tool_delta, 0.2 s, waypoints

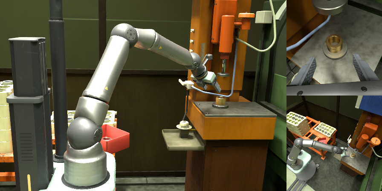R 345 303 1417, 56 65 51, 68 -1 -73, 70. Camera 642, 1 24 97, 100 -2 0

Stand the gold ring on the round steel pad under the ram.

R496501474500495500500
